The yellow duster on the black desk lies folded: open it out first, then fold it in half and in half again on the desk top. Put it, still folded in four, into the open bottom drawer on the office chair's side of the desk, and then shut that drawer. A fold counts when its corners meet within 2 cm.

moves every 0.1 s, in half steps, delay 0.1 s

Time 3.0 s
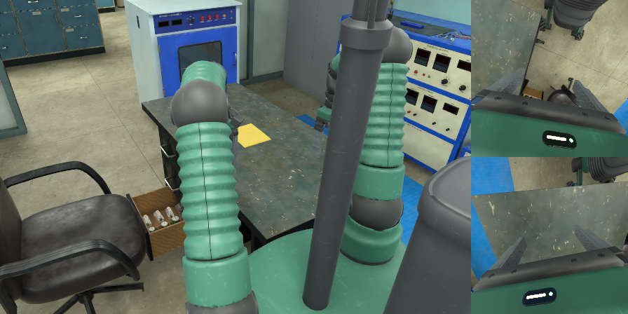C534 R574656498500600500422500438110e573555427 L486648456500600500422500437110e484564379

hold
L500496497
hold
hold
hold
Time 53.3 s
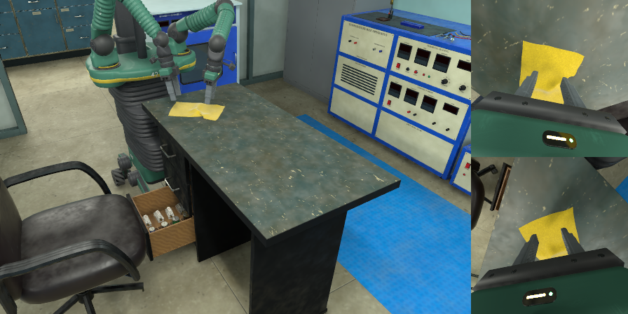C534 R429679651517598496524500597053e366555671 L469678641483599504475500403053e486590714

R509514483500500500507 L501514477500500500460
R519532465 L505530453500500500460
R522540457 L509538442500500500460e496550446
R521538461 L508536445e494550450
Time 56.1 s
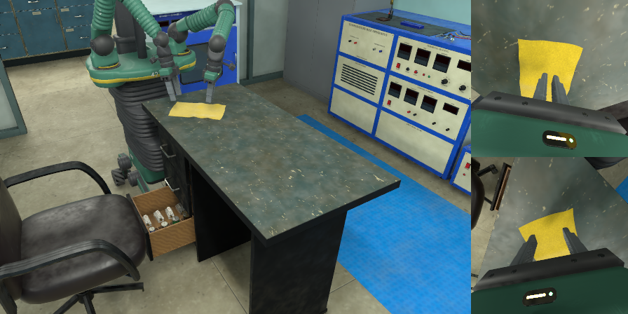C534 R429679651517598496524500597060e366555671 L469678641483598504475500403012e486590714

hold
R503510497500496500497 L506510503500496500540
R510524493500494500497 L514524503500494500540
R514532492500494500500 L517532503500492500539
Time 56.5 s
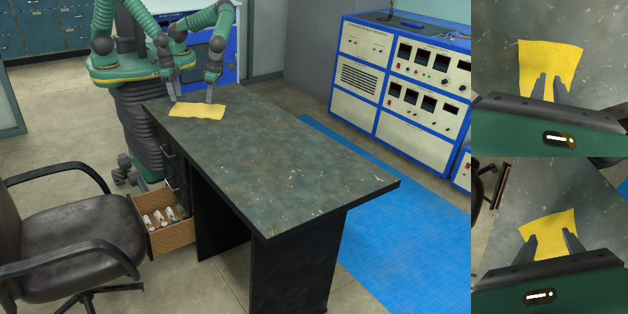C534 R430681651517599496522500598057e368556669 L470681641483598504477500403033e487592714

R514532495499494499500 L517532503500492500500
R514528495499492499500 L515530505500492500500
R511526495 L515528505499494499500
R506524494500496500500 L510524502499496499500
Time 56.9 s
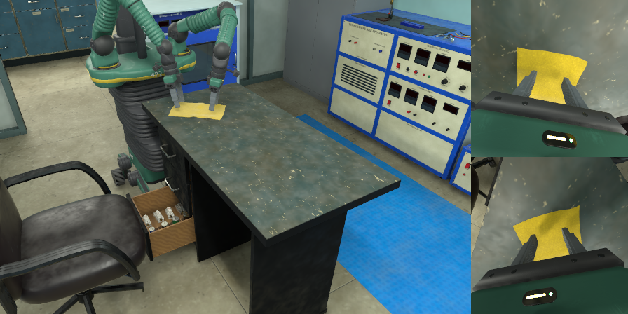C534 R434688649517598497518500598057e374560665 L474688642483598503482500402058e488595714

R503520497 L503520503
R500516500 L499516501
R499514501 L499512501
L499506501
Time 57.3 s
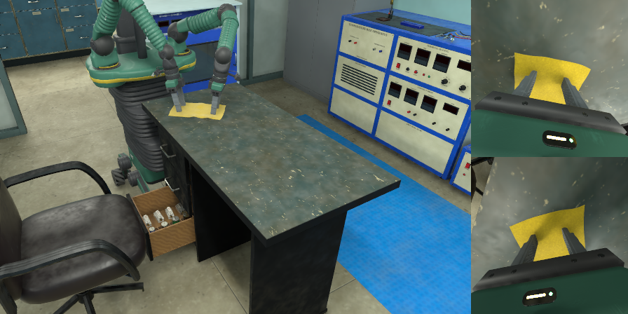C534 R434692649517599497517500599057e377563663 L475692642483598503483500401058e489596713

hold
hold
R497504500500500500490 L499504501500498500490
R497504500500500500490 L499504501500498500490
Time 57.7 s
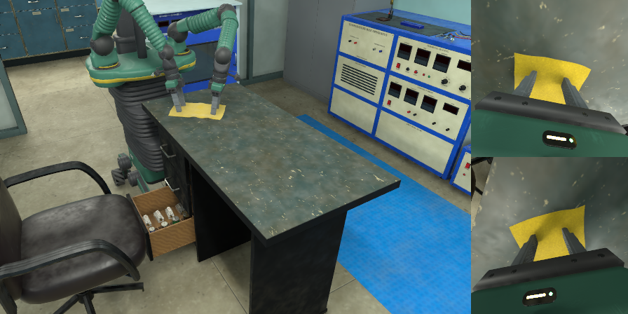C534 R434692649517598497517500599055e377563663 L475692642483599503484500401056e489597713

R497504500500500500490 L497502500500500500490
R497504500500500500490 L499502499500502500490
R497504500500500500490 L499504499500500500490
R497504500500500500490 L499502501500500500490
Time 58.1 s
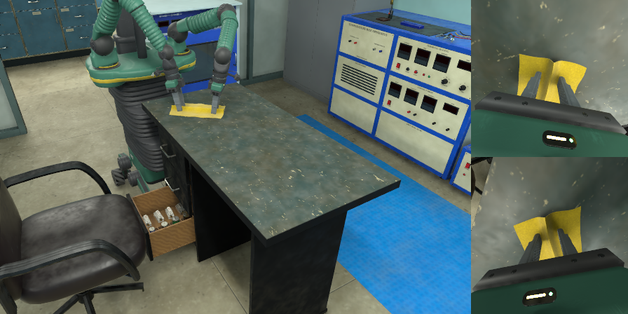C534 R434692649517598497517500599037e377563663 L475692642483599503484500401038e489597713

R497504500500500500490 L499502501500500500490
R496504498500500500490 L500502500500500500490
R496504498500500500490 L500502500500500500490
R497504500500500500491 L499502501500500500490
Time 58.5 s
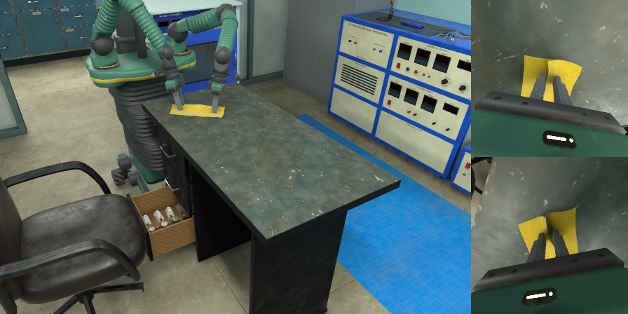C534 R434692649518598497516500599018e376563663 L475692642484599503484500401019e489596713

R497504500500500500491 L499502501500500500491
R497504500500500500494 L499504501500500500495
R497504500500500500495 L499504501500500500495
L499504501501500501495
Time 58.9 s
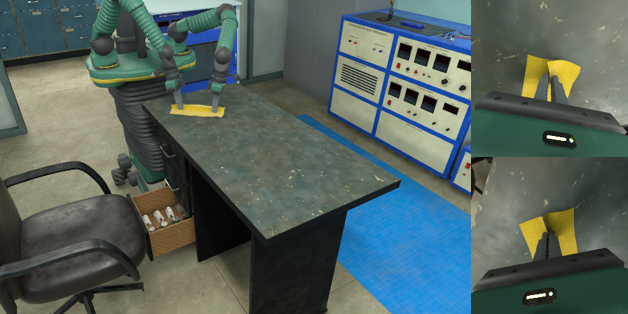C534 R434692649518598496516501599002e376563663 L475692642484599502484500401005e489596713

hold
hold
hold
L500504500500500500490
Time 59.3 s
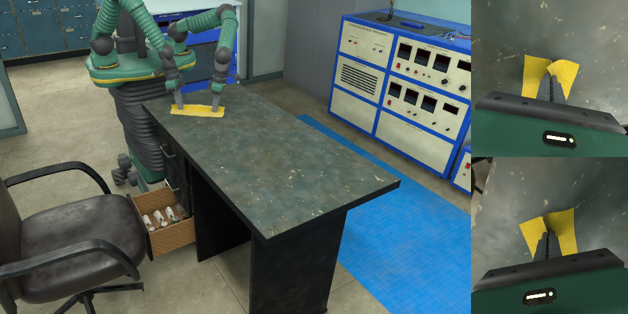C534 R434692649518598496516501599002e377563663 L475692642483599503484500401005e489597713

hold
hold
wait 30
R497496500 L500496500
R497482500 L500480500
